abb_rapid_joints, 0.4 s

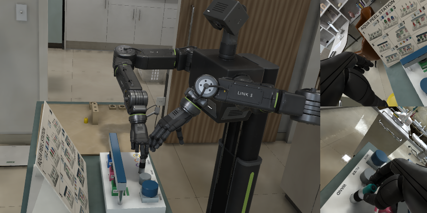R joints 91 14 -102 101 85 -42 12, 421 120 116, -7 -1 -100, 22 98 -2, 10, tips 13 25 104, 19 49 106, 6 48 105, -9 36 47, -18 35 43. L joints -2 106 15 123 87 -62 41, 454 345 289, 0 0 -100, -100 0 0, 81, tips 13 10 103, 18 -89 104, 3 -90 105, -11 -90 102, -24 -88 86. Torso joints 780. Base. Camera 941 1240 836, -42 -82 -39, -91 41 11
T_ROB_R: MoveAbsJ [90.5,14.5,-102.3,100.6,85.0,-42.1,11.6], vmax, fine, tool0;
T_ROB_R: g_MoveTo 10.5;
T_ROB_R: Set_thumb [13.1,25.3,104.1];
T_ROB_R: Set_index [19.2,49.3,105.6];
T_ROB_R: Set_middle [5.8,47.6,104.5];
T_ROB_R: Set_ring [-8.9,35.6,47.1];
T_ROB_R: Set_little [-18.5,35.2,42.7];
T_ROB_L: MoveAbsJ [-2.4,105.8,15.2,123.1,86.6,-62.2,41.4], vmax, fine, tool0;
T_ROB_L: g_MoveTo 80.6;
T_ROB_L: Set_thumb [12.6,10.3,103.3];
T_ROB_L: Set_index [17.7,-89.0,104.3];
T_ROB_L: Set_middle [3.3,-89.5,105.3];
T_ROB_L: Set_ring [-10.6,-90.1,102.1];
T_ROB_L: Set_little [-23.7,-87.9,85.7];
Set_torso [779.5];
Set_base [0.0,0.0,0.0];

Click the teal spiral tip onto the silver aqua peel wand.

T_ROB_R: MoveAbsJ [91.2,14.4,-102.8,100.7,85.5,-41.6,11.7], vmax, fine, tool0;
T_ROB_R: g_MoveTo 0.0;
T_ROB_R: Set_thumb [16.0,44.5,97.1];
T_ROB_R: Set_index [17.2,36.2,100.5];
T_ROB_R: Set_middle [5.1,39.8,100.8];
T_ROB_R: Set_ring [-9.0,35.8,47.0];
T_ROB_R: Set_little [-18.1,35.2,42.6];
T_ROB_L: MoveAbsJ [-2.5,105.5,14.8,123.4,86.0,-62.1,41.7], vmax, fine, tool0;
Set_torso [782.8];
Set_base [0.1,0.1,0.0];
